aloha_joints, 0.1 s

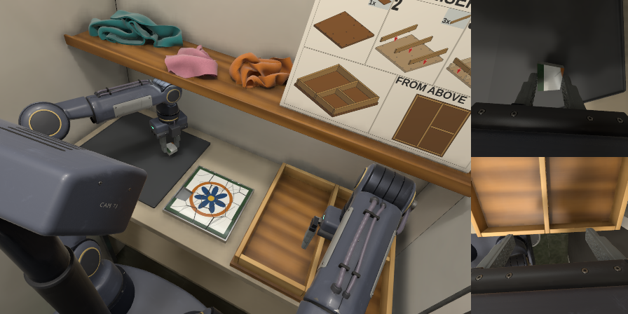R joints 1 -14 -2 86 -21 105 -9, 279 -362 173, 0 0 -100, 0 -100 0, 110. L joints 14 29 40 77 -37 90 90, 500 198 46, 1 0 -100, 89 -45 0, 37. Torso joints 304. Base. Camera -87 -225 717, 68 21 -70, 41 -91 12
[0.238, 0.505, 0.696, 1.336, -0.640, 1.563, 1.571, 0.34, 0.021, -0.238, -0.037, 1.503, -0.372, 1.837, -0.163, 1.00, 0.304, 0.000, 0.000, 0.000]

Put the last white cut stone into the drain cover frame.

[0.243, 0.472, 0.734, 1.413, -0.619, 1.544, 1.474, 0.31, 0.021, -0.238, -0.038, 1.503, -0.372, 1.837, -0.162, 1.00, 0.304, 0.000, 0.000, 0.000]
